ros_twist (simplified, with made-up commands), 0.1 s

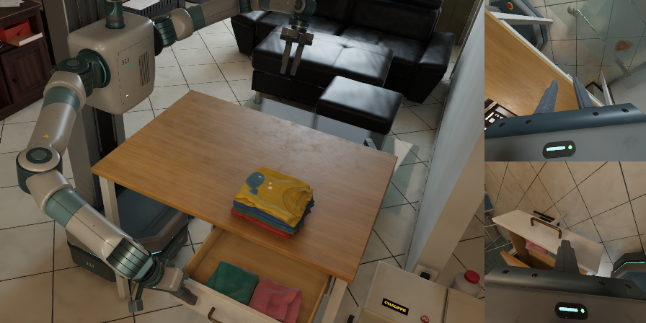R 721 -578 736, 37 40 -84, -91 0 -41, 0. L 563 425 923, 0 -34 -94, 64 72 -26, 39. Base. Camera 1074 -1150 1728, -31 72 -62, 89 45 7

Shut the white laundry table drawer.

right_twist: {linear: {x: 0.001, y: 0.005, z: -0.042}, angular: {x: 0.07, y: 0.06, z: 0.03}}
right_gripper: {position: 0.000}
left_twist: {linear: {x: 0.000, y: 0.000, z: 0.000}, angular: {x: 0.00, y: 0.00, z: 0.00}}
left_gripper: {position: 0.039}
cmd_vel: {linear: {x: 0.000, y: 0.000}, angular: {z: 0.00}}
